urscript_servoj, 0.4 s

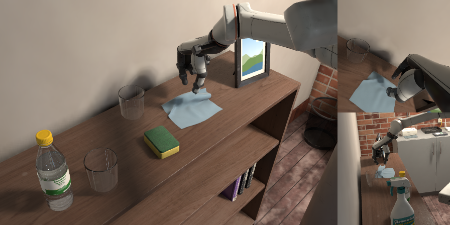R joints -28 3 102 -3 44 -25, 570 314 1035, 1 1 -100, 81 59 1, 18, tips 21 39 177, 21 93 178, 9 62 105, -14 57 94, -31 56 85. Torso joints 423. Camera -340 378 1631, 79 0 -62, 3 -100 3
servoj([-0.4819, 0.0528, 1.7826, -0.0533, 0.7623, -0.4282])
rq_move(222)
set_thumb([0.021, 0.039, 0.177])
set_index([0.021, 0.093, 0.178])
set_middle([0.009, 0.062, 0.105])
set_ring([-0.014, 0.057, 0.094])
set_little([-0.031, 0.056, 0.085])
set_torso([0.423])

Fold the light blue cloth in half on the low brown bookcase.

servoj([-0.4880, 0.0575, 1.7730, -0.0570, 0.7773, -0.4282])
set_index([0.021, 0.094, 0.178])
set_middle([0.009, 0.061, 0.105])
set_little([-0.030, 0.056, 0.084])
